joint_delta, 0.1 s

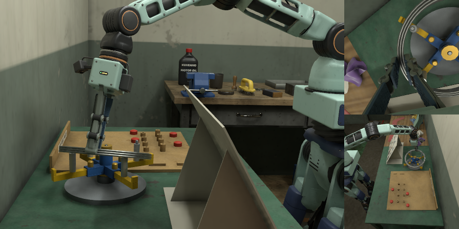R joints 1 65 42 59 -34 51 47, 705 269 992, 20 25 -95, -21 -93 -29, 14. Torso joints 454. Base. Camera 640 1147 1249, -11 -97 -21, -99 11 4

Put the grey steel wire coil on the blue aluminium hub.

R485507492483497512504486 B500500500
